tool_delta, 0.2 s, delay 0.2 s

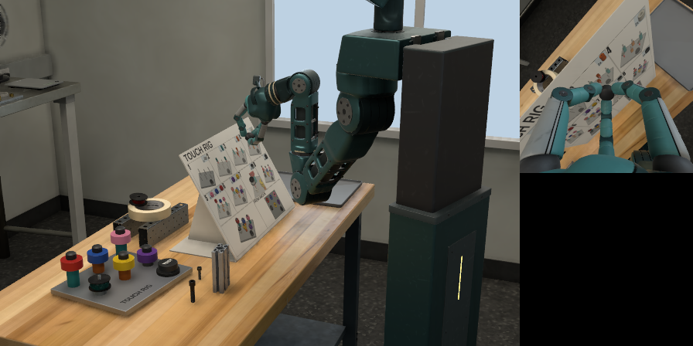R -32 522 1943, -33 83 45, 91 41 -9, 19, tips 0 -17 152, 15 9 151, -16 9 151. Base. Camera 780, 0 31 95, 100 1 0

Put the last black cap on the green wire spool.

R450417462516494495485t500509496i488492493m512492493 B500500500
